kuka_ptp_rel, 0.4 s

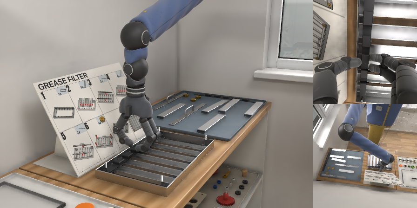R joints 92 6 -116 93 -64 -1 -9, 711 124 32, 3 1 -100, -99 -11 -3, 19, tips 0 -20 158, 15 21 161, -15 21 161. Torso joints 847. Base. Camera 56 973 488, 54 -80 -28, -83 -56 -1

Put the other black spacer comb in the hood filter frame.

PTP_REL {A1 2.34, A2 4.33, A3 0.39, A4 4.40, A5 -1.02, A6 0.40, A7 -1.84}
GRIP(18.7)
SET_thumb({thumb_x 0.0, thumb_y -0.8, thumb_z 1.0})
SET_index({index_x 0.0, index_y -1.0, index_z -1.0})
SET_middle({middle_x 0.0, middle_y -1.0, middle_z -1.0})
